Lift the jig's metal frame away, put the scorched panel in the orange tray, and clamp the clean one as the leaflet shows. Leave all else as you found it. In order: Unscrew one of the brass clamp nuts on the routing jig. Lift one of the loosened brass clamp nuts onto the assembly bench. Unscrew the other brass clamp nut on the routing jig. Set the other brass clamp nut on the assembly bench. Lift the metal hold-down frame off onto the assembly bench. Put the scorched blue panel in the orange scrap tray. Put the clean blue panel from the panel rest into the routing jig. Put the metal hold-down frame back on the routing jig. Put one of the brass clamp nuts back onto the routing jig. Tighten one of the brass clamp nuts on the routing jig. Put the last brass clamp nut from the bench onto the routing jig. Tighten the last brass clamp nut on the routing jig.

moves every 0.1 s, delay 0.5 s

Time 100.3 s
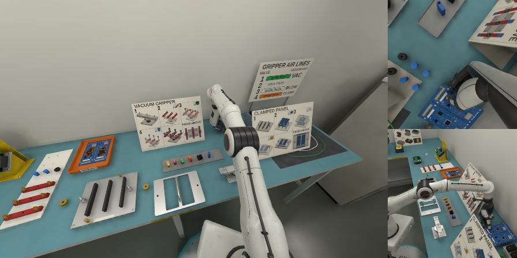C542 R562652431577560520442580486000t522557675i533577677m509578676r486559587l469557578e538581325 E518542

R505469491502500490500t502517494i498492497m499493497l500500499
R501459482502500492500t502519493i499492497m500492496r499500498
R496456477502501493500
R492460475502501494500t503521492i499492497m499491496l501501499
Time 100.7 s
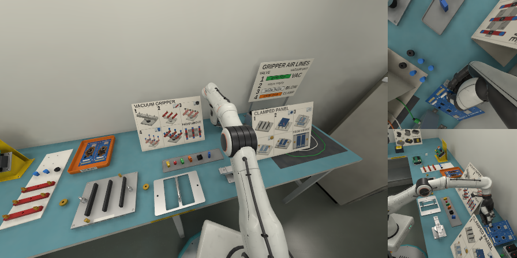C542 R564644432586546522455589489000t522558675i533576677m509577676r486559585l470557577e535579324 E518542

R485468474502501493500t503522492i498491497m499490496r500501499
R476474473502501492500t503523491l501501499
R468481473502501491500t503524490i498490496m499489495r500501499
R464485472502501491500t503526489m499488494r500501499l500500499
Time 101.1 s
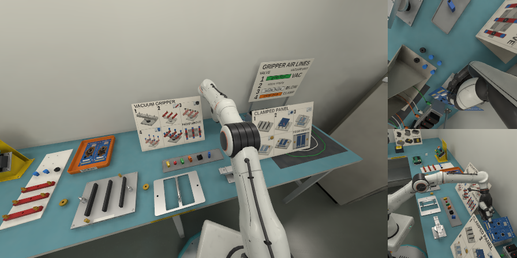C542 R565627426591534524467594492000t521558675i533574677m509577676r485559584l469557576e533568317 E518542

R463489470502502491500t503527489i497489495r500501498
R464490468502502491500
R473495464501501493500t504529488i497488495m499487494l501500499
R482499459501501495500
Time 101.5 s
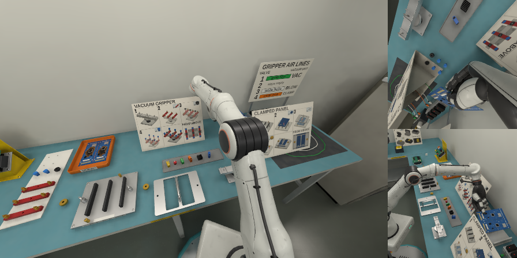C542 R555615416594523525478597496000t521558675i533574677m509576676r486560583l469558575e528558307 E518542

R492503454501501497500t504530487m499486493r500500499
R498506452501501498500
R500506456t504532485i497486494m499485492r500501499l500501499
R499506463500502499500
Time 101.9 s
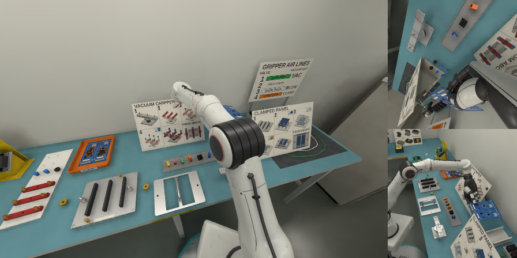C542 R541611402596510525490599498000t521558675i532574677m509576676r486560581l469558574e522553299 E518542

R499505473
R501503482
R501501490
hold
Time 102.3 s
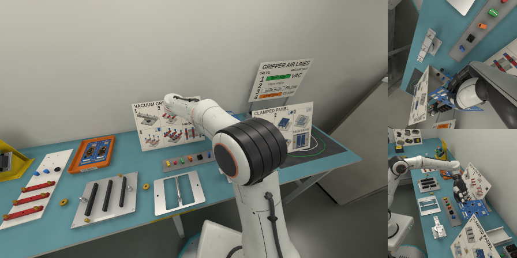C542 R538613384596506526494600500000t521558675i533574677m509576676r486560581l469559573e523544286 E518542

R500499498
hold
hold
hold
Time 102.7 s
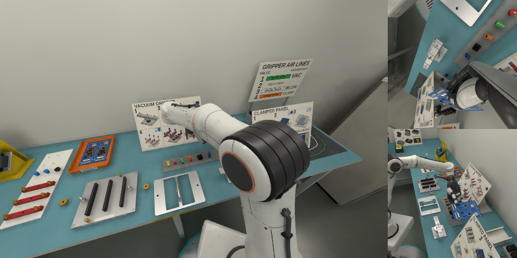C542 R538614375597505525495600500000t522558675i534574677m509576676r486561580l469559573e524542281 E518542

hold
R501500499
hold
R501500500
hold
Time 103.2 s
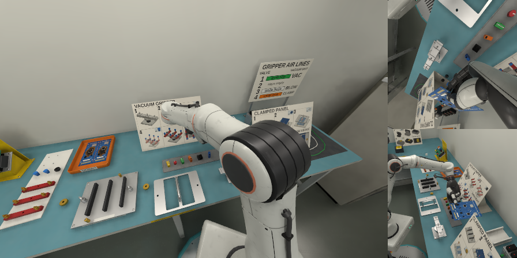C542 R537614375597505524495600500000t522558675i534574677m509576676r486561580l469559573e524542281 E518542

R501499499
hold
hold
B498502500
B494506500
